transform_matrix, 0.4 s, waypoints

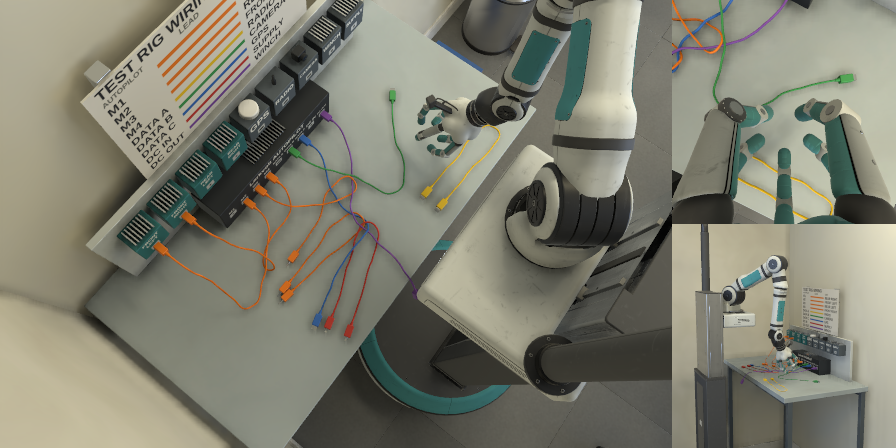R 352 -189 945, 46 19 -87, -35 -86 -38, 52, tips 0 -34 147, 32 -10 146, 20 27 146, -20 28 147, -32 -10 147. Base. Camera 192 420 2126, 16 -24 -96, -79 -61 2
matrix: 0.817 -0.354 0.456 0.352 -0.479 -0.856 0.192 -0.189 0.322 -0.376 -0.869 0.945; gripper: 0.052; thumb: 0.000 -0.034 0.147; index: 0.032 -0.010 0.146; middle: 0.020 0.027 0.146; ring: -0.020 0.028 0.147; little: -0.032 -0.010 0.147
base: 0.000 0.000 0.000

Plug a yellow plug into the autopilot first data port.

matrix: 0.884 0.066 0.462 0.332 -0.131 -0.915 0.382 -0.168 0.448 -0.399 -0.800 0.945; gripper: 0.053; thumb: 0.000 -0.034 0.146; middle: 0.020 0.028 0.146; little: -0.032 -0.010 0.146
base: 0.000 -0.001 0.000
